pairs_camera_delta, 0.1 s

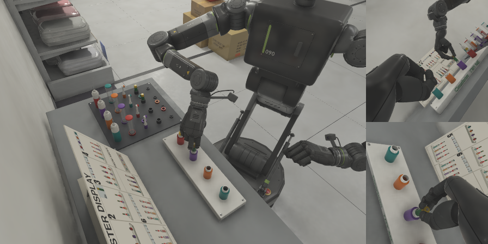R 44 76 816, -5 69 72, -28 69 -67, 4, tips 14 38 124, 23 54 125, 5 60 125, -10 43 56, -22 42 51. L 337 129 769, -80 49 35, 60 65 46, 0, tips 35 -65 102, 21 -42 64, 6 -40 64, -10 -38 59, -22 -37 55. Base. Camera 741, 2 -70 -72

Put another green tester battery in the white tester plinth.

R: position x=+0 y=+7 z=+8 grip=-4 thumb thumb_x=+1 thumb_y=+12 thumb_z=-4 index index_x=-1 index_y=-5 index_z=-2 middle middle_x=+0 middle_y=-9 middle_z=-4 ring ring_x=+0 ring_y=+0 ring_z=+0 little little_x=+0 little_y=+0 little_z=+0 | L: position x=+0 y=+0 z=+0 rotation rx=+0.0 ry=+0.0 rz=+0.0 thumb thumb_x=+0 thumb_y=+0 thumb_z=-1 index index_x=+0 index_y=+0 index_z=+0 middle middle_x=+0 middle_y=+0 middle_z=+0 ring ring_x=+0 ring_y=+0 ring_z=+0 little little_x=+0 little_y=+0 little_z=+0 | base forward=+0 left=+0 turn_left=+0.0
